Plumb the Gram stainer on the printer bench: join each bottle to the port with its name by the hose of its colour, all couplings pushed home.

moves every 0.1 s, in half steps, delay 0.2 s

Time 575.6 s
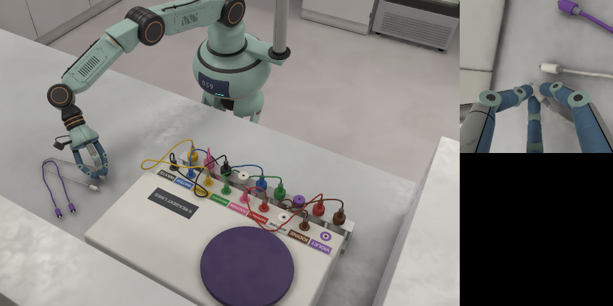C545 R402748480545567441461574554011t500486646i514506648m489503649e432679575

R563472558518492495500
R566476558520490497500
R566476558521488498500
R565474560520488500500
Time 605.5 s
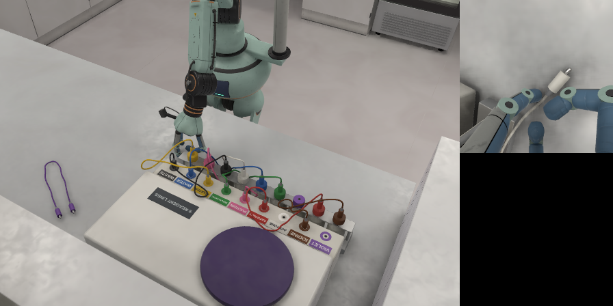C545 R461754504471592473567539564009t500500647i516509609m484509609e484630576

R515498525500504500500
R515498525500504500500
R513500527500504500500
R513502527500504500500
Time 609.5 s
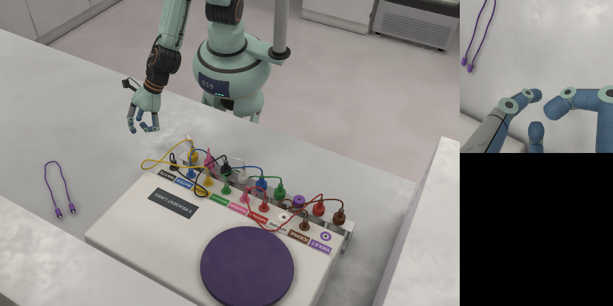C545 R423734511455586476575551542009t500500647i516509609m484509609e475622588

R416500477497506506500
R416502477497506506500
R418502479496504507500
R418504476496504507500
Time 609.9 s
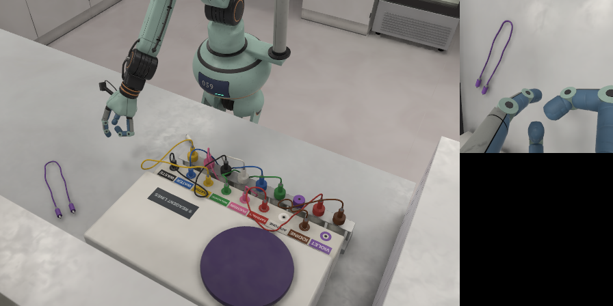C545 R405733506452584477575554538009t500500647i516509609m484509609e467628583

R419504471497504506500
R420506467497504506500
R423508467497502506500
R426512464496502504500
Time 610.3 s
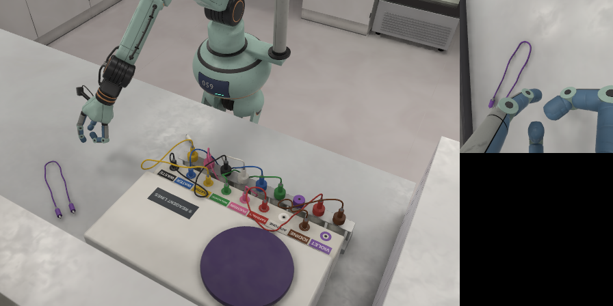C545 R386734500448582477574557534009t500500647i516509609m484509609e459637579

R429518461496500504500
R434530461497498506500
R444542463
R460554469
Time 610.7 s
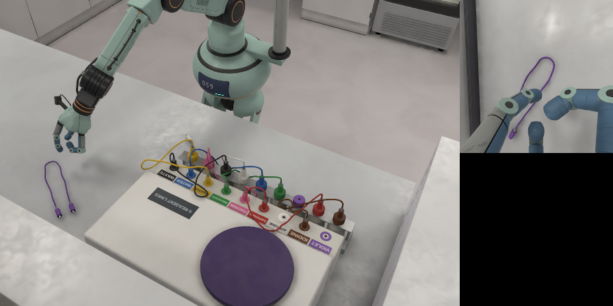C545 R370738492445580476573560533009t500500647i516509609m484509609e451650573

R474562481497500503500
R486552489
R494534494
R499516499
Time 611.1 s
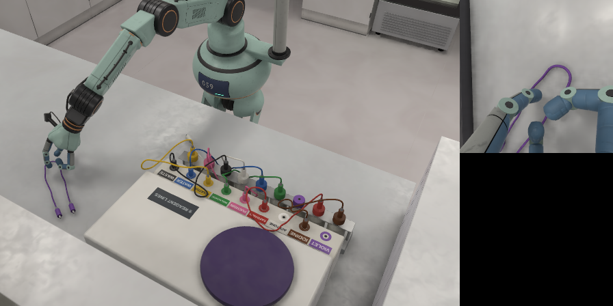C545 R362750487444579476572561533009t500500647i516509609m484509609e445668568

hold
hold
hold
R500504500
R500506500
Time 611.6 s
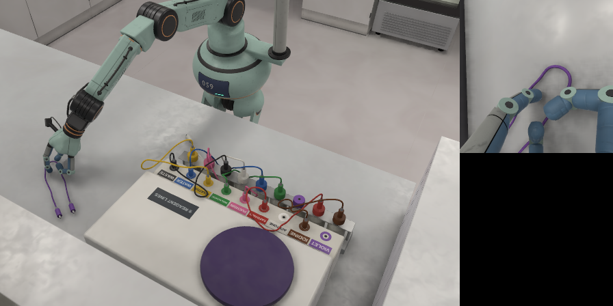C545 R362753486444579475572562532009t500500647i516509609m484509609e444671567

R500508500
R500506500
R500506500
R500504500
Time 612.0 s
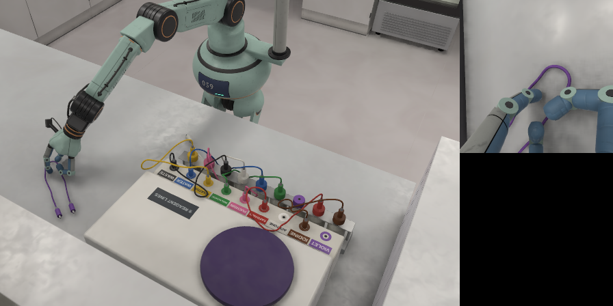C545 R362754486444579475572562532009t500500647i516509609m484509609e444672567

R500500500
hold
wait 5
R503500506
R509500514500502500500
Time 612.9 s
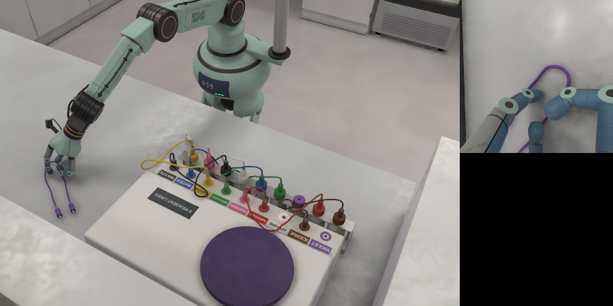C545 R362754486444579475572562532009t500500647i516509609m484509609e444672567

R514500522500504500500
R520500528501504499500
R522500532501506499500
R522500532500506497500
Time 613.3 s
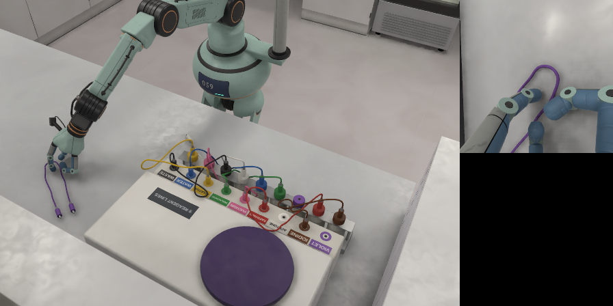C545 R364754490443579476572562531009t500500647i516509609m484509609e445668568

R522502532501506496500
R520502534503506497500
R520502534501506499500
R522500532501506499500
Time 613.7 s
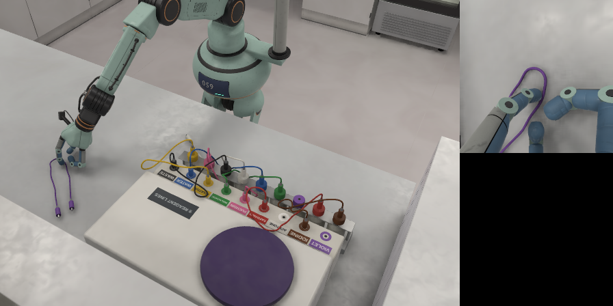C545 R369754497444580479575560528009t500500647i516509609m484509609e447660570

R520498534503506497500t500501499
R520496534500506497500
R520498534500506497500
R522498532501506499500
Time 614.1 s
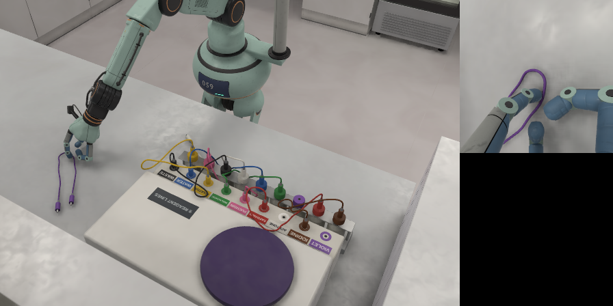C545 R373754505444581482577559525009t500500647i516509609m484509609e449653573

R522500532503506497500
R522502532501506496500
R520502534500506497500
R520502534501506499500
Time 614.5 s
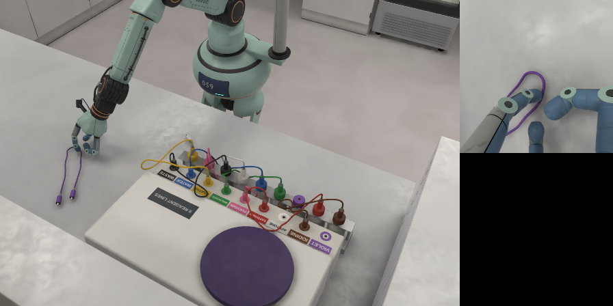C545 R378754512444582484579558522009t500500646i516509609m484509609e451647575

R522500532503506497500
R522500532501506496500
R520498534500506497500
R520498534501506499500
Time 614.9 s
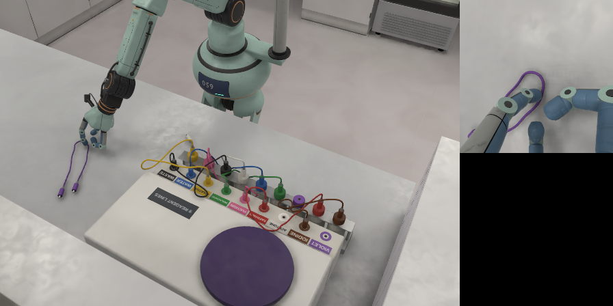C545 R383754519445583487581556519009t500500647i516509609m484509609e453642578

R520498534501506499500t500501500
R522500532501506496500
R522500532
R520502534501504499500
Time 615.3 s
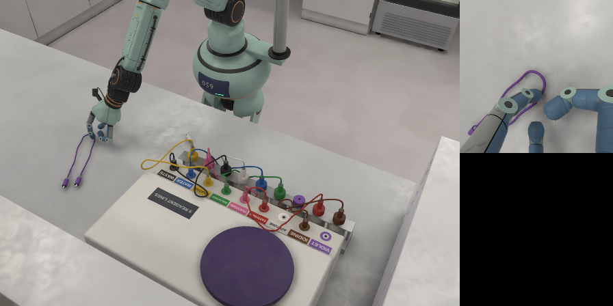C545 R387753527446583490582555515009t500500647i516509609m484509609e455638581

R520502534501506499500
R522500532500506497500t500499500
R522500532501504496500
R520498534501504496500
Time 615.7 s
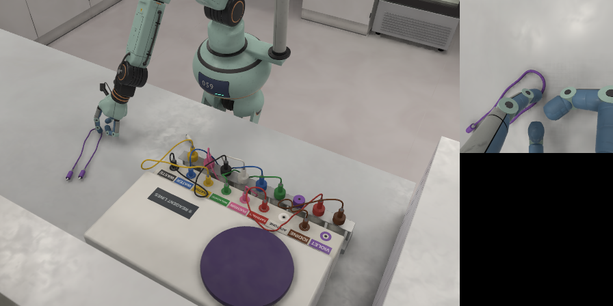C545 R392754534447584492583554512009t500500647i516509609m484509609e457634583

R519498532500504497500
R519498532501506499500t500501500
R520500534501506499500
R522500532500504497500
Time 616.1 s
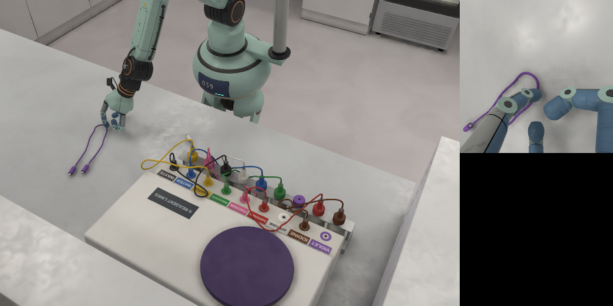C545 R396753541449585493585552510009t500499647i516509609m484509609e459630587

R523500534501504496500
R523502534
R522502532500504497500
R522502532500504497500
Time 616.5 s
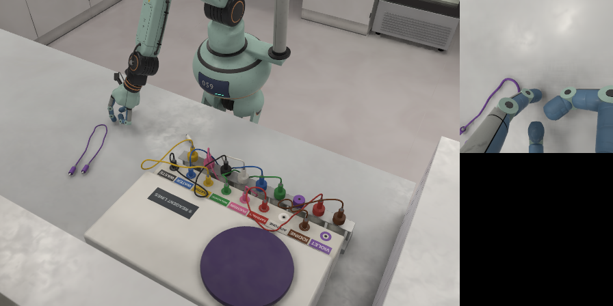C545 R401753549450587496586550507009t500500647i516509609m484509609e461627589

R520502534500504497500
R522502532500504497500
R520502531503504497500
R519500529503504497500
